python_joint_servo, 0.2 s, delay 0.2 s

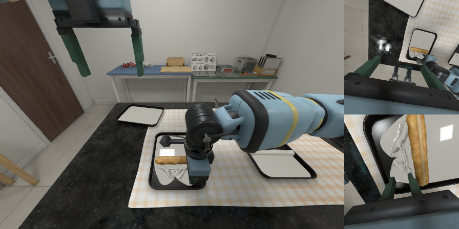R joints 132 26 -98 117 -81 83 -1, 408 -63 20, 0 0 -100, 100 1 0, 33. L joints 155 24 -83 78 120 -116 63, 473 129 326, 0 0 -100, 0 -100 0, 110. Torso joints 370. Base. Head 0 35. Camera 215 0 389, 82 0 -57, 0 -100 0
right.servo_j([2.300, 0.448, -1.709, 2.039, -1.421, 1.441, -0.011])
right.gripper.move(0.033)
left.servo_j([2.705, 0.413, -1.450, 1.354, 2.091, -2.021, 1.102])
left.gripper.move(0.110)
torso.move(0.370)
base.move(0.000, 0.000, 0.000)
head.move(0.002, 0.612)

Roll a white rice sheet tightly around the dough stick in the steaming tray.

right.servo_j([2.293, 0.445, -1.715, 2.038, -1.431, 1.439, -0.009])
left.servo_j([2.705, 0.412, -1.451, 1.353, 2.091, -2.021, 1.101])
